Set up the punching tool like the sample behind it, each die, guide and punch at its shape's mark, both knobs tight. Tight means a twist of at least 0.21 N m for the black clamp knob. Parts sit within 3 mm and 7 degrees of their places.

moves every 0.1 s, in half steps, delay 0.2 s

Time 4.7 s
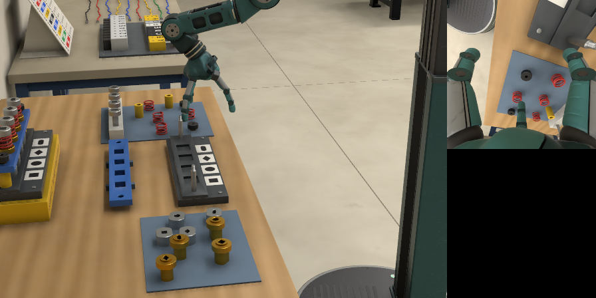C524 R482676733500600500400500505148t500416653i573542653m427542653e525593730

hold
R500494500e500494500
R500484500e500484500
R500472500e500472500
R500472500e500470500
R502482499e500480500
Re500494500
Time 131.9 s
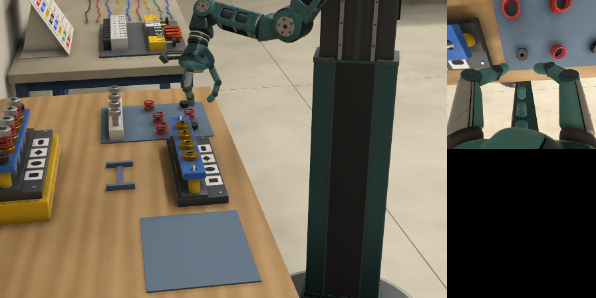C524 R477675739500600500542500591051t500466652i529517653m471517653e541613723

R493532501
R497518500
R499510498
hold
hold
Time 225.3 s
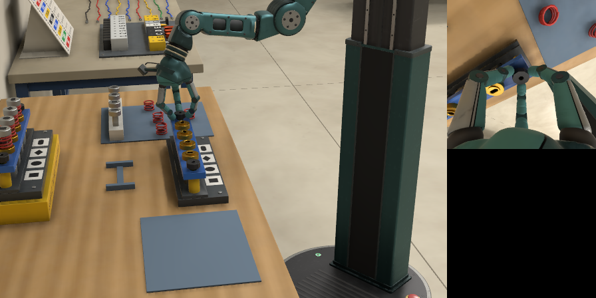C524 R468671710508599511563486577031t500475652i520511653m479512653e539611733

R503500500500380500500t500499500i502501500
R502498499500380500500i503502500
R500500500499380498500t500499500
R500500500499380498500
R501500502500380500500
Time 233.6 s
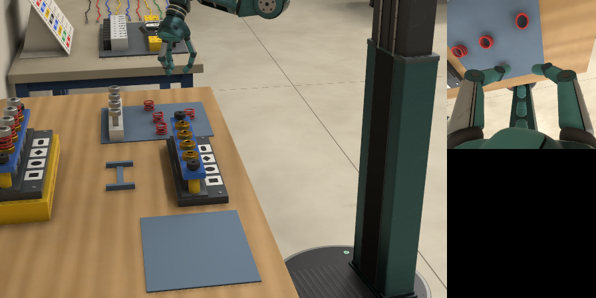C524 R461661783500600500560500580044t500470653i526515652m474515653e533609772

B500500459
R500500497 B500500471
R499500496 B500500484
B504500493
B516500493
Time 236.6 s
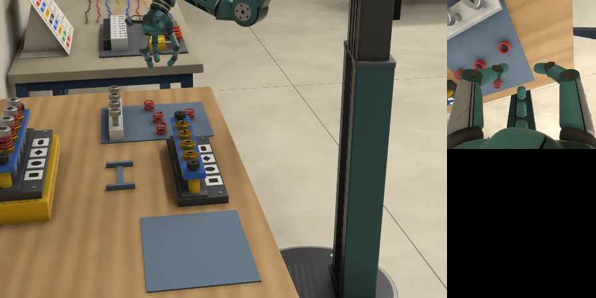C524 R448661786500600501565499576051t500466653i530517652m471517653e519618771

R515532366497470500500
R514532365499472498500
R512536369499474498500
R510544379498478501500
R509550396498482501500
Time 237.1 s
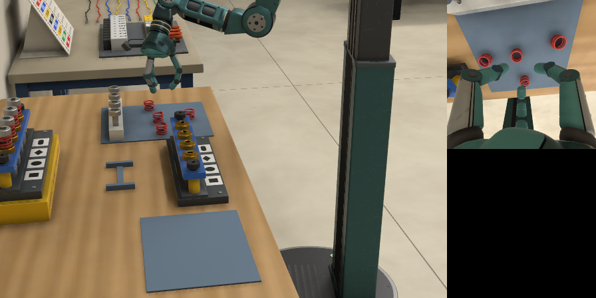C524 R451669755500600501545499589051t500466653i530517652m471517653e523621762

R507550428498488501500
R505544462
R501530486
R500516497
hold
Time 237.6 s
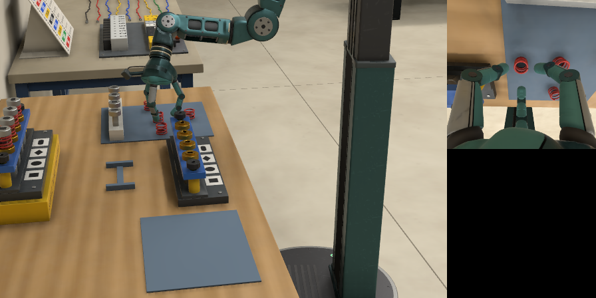C524 R453682732500600501532499595052t500466653i530517652m471517653e525622755

hold
hold
R498514504t500503500i498499500m503498500
R495526507t500505500i496498500m505497500
R497534505t500505500
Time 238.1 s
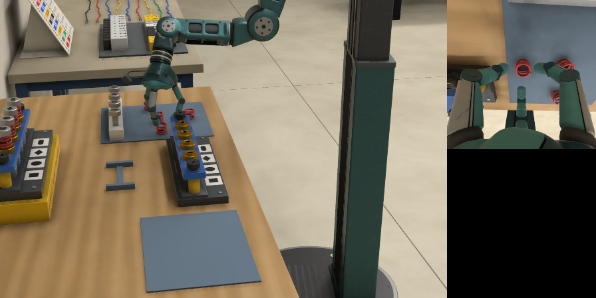C524 R453683732500600500533500595051t500466653i530517652m471517653e525621755

R497530503t500505500i496498500m505497500
R500520500t500504500i496498500m503498500
R500506500500500500500t500503499i497498499m504498499
Rt500508497i490494496m511494496
Rt500501500i499499500m502499500
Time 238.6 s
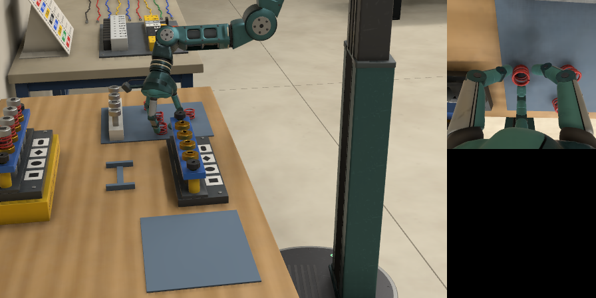C524 R452690733500600500533500595037t500474652i524514652m477513653e523621755

Rt500498501m497502501
Rt500499501m500500501
Rt500504499i496497499m506497498
Rt500508497i491495496m510494495
Rt500508497i490494496m511494495
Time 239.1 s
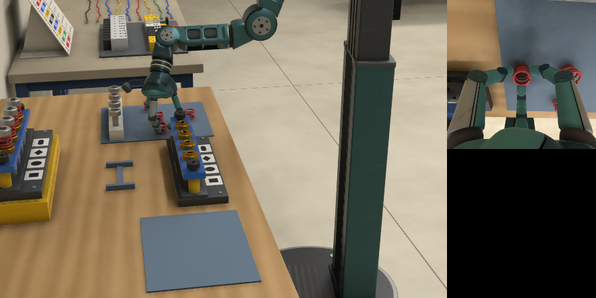C524 R453689733500600500533500595033t500475652i522513652m480512652e523621755

R500496500
R500476500
R500452500m509495496
R500420500
R500398500
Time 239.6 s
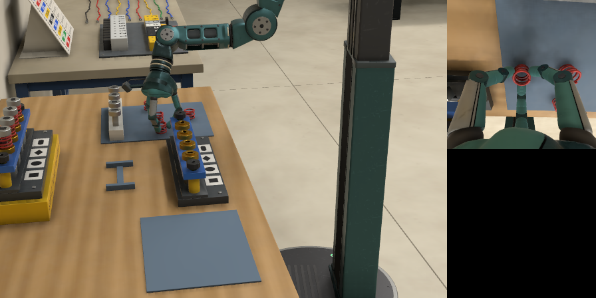C524 R453686733500600500533500595028t500477652i520512651m482510651e524621755

R501384492
R506386476
R518414440
R528448406
R534478382
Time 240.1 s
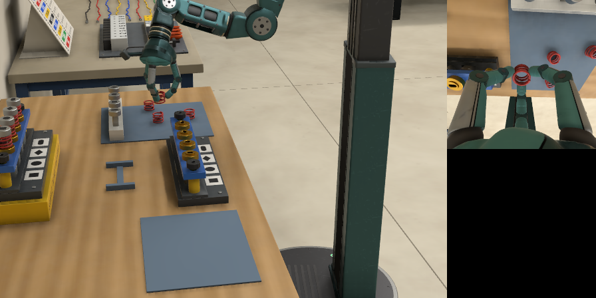C524 R453660730499600500533500594028t500477652i520512651m482510651e523621753

R536490375
R536496375
R537498377
R535498378497500500500
R535498378
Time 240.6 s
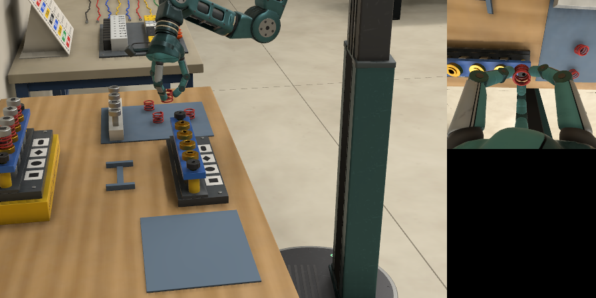C524 R462656700500600501533499594028t500477652i520512651m482510651e524620742

R535498378
R535500378
R537500377
R534502379
R533512388
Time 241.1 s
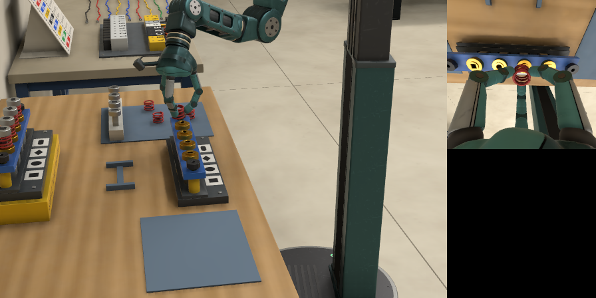C524 R471656669500600500533500594028t500477652i520512651m482510651e523615728

R529522404
R521532435
R510534465
R501528489
R499516498
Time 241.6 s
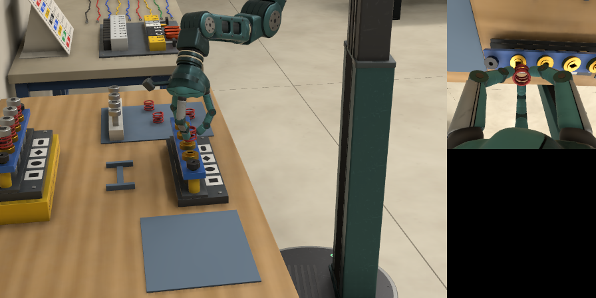C524 R479661645501600500533499595028t500477652i520512651m482510651e522609715

hold
R498504501
hold
R500500500
hold
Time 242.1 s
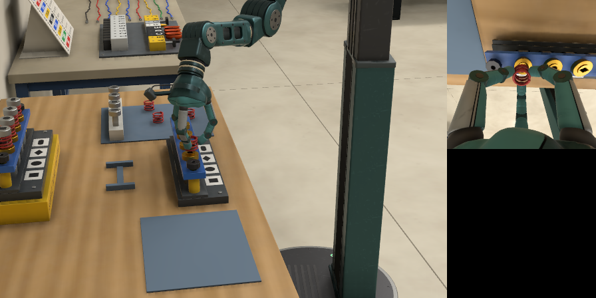C524 R479664644500600500533500595028t500477652i520512651m482510651e522609715

hold
hold
hold
R500500503
R497502505500500503500
R495504507
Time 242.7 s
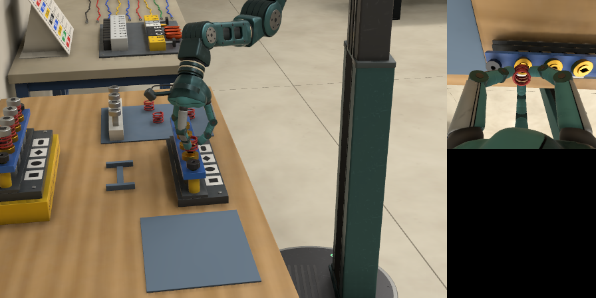C524 R479664644500600500533500595028t500477652i520512651m482510651e522609715

R498508504
R500510503t500507497i491494496m508495497
R501512502
R500508500
hold
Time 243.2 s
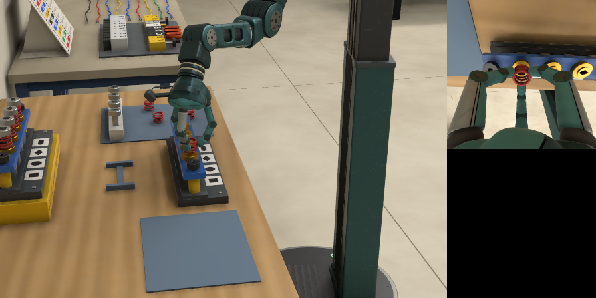C524 R478666645499600500533501595028t500477652i520512651m482510652e523609716

hold
R500500500
hold
Rt500504499i496497498m504497498
R500498500t500499500i499500500m501500500
R500496500i501500500m499500500
Rt500499500i501501500m499501500
R500484500t500498500i502501500m498501500
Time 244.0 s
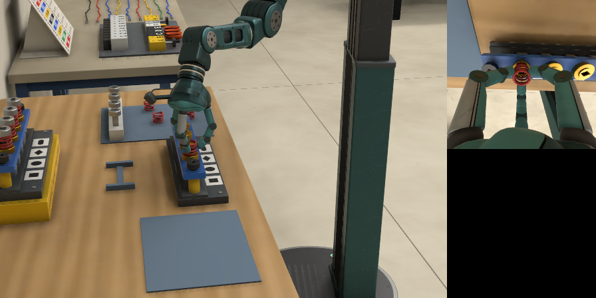C524 R478666645499600500533501595030t500476652i521512652m481511652e523609716

R500464500t500497500i502501500m498501500
R494444521t500492500i507504500m491505500
R485438557500502500500m491505500
R474450596t500495500
R468470619
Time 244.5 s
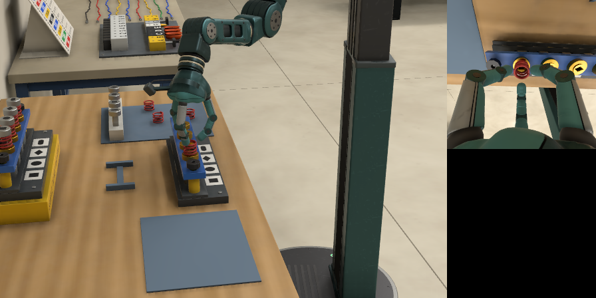C524 R477658648499600499533501594043t500469652i526515652m475514652e523611719

R465490632
R465498635
R462502635503502497500
R462502632
R464502633
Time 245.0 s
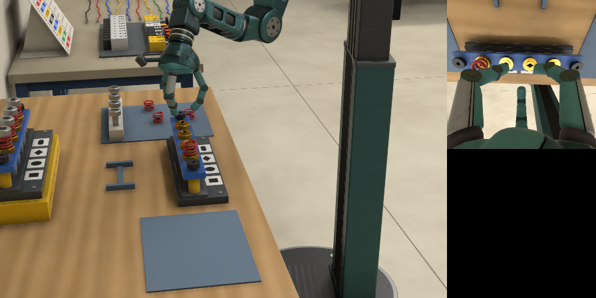C524 R470652675499600499534502594051t500466652i529517652m471517652e524617733

R464500633502502499500
R464500633
R464500633
R464502633
R465500632503502500500
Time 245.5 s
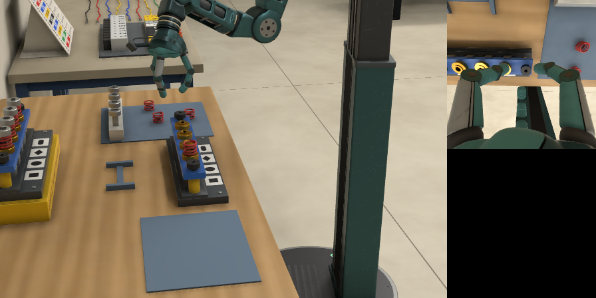C524 R460653712500600499535501594051t500466652i529517652m471517652e524621749

R464502630
R464508630
R468530617
R476566592
R484596558
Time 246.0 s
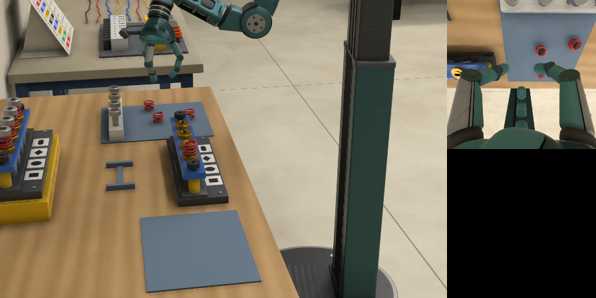C524 R451654746499600500536501593051t500466652i529517652m471517652e519619760

R492612525
R500602503
R502580496
R500550497
R500526500
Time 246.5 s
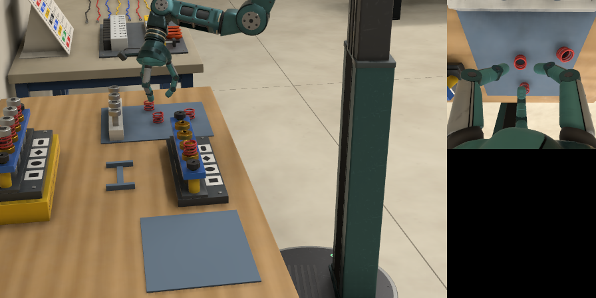C524 R448677756500600500536500593051t500466652i529517652m471517652e519619762

R500510500
hold
hold
hold
R502512499t500504500i497498500m504498500
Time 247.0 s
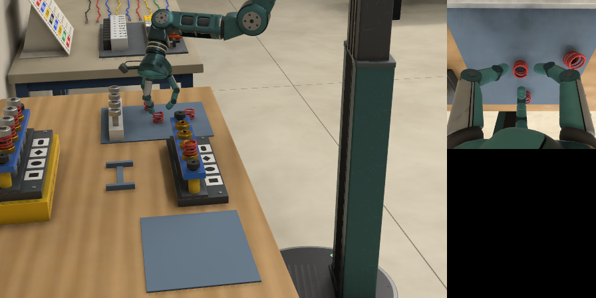C524 R448683756500600500536500593051t500466652i529517652m471517652e519619762

R503526497
R503534497499500498500t500504500m504498500
R502530499t500504500i497498500m504498500
R500518500t500504500m504498500
Ri497498500
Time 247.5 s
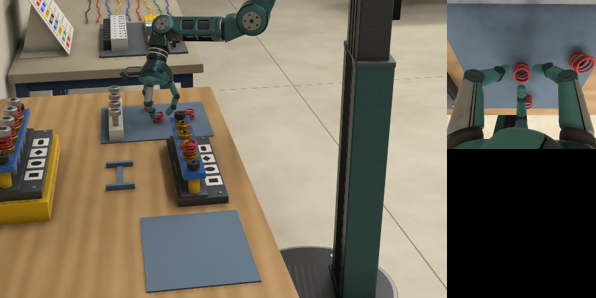C524 R448689755500600500536500593042t500472652i526515652m475514652e519619762

Rt500501500m502499499
Rt500504499i494497498m506496498
R500500500t500503501i497499501m502499501
Rt500503501i498499501m502499501
Rt500499500i500500501
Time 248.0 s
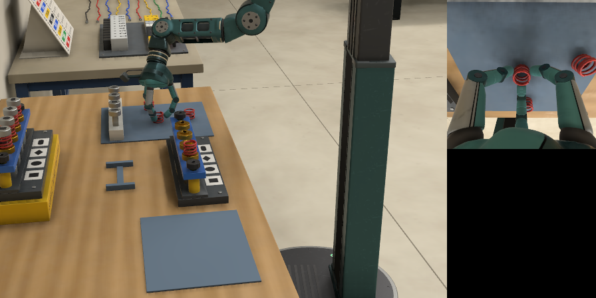C524 R448689755500600500536500593031t500476652i521512651m480512652e519619762

Rt500503498i495497497m505497497
Rt500507496i491495495m509495495
Rm509495495
R500496500
R500476500
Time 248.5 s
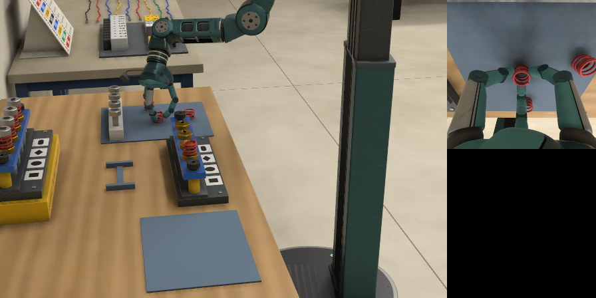C524 R448689755500600500536500593028t500477651i520512651m481511651e519619762

R500448500
R500416500
R502394499
R504384486500500500500
R510388468
